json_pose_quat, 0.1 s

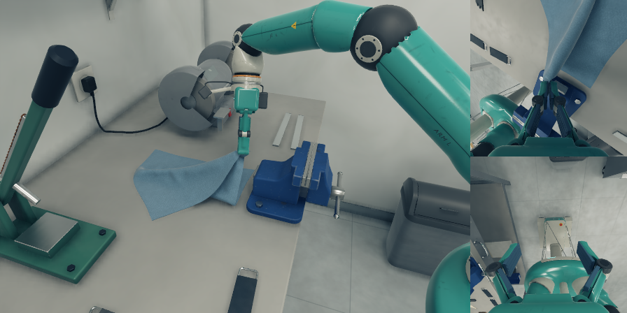R 500 77 1130, 0 0 -100, 0 -100 0, 96. L 191 676 1024, -42 -11 -90, 85 31 -43, 2. Camera -375 518 1418, 78 24 -58, 31 -95 2
{"right": {"position": [0.500, 0.077, 1.130], "rotation": [0.000, -1.000, 0.000, 0.000], "gripper": 0.096}, "left": {"position": [0.191, 0.676, 1.024], "rotation": [0.144, -0.562, -0.796, 0.171], "gripper": 0.002}}

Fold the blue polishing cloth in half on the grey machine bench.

{"right": {"position": [0.500, 0.076, 1.130]}, "left": {"position": [0.210, 0.675, 1.009], "rotation": [0.183, -0.527, -0.804, 0.204], "gripper": 0.003}}
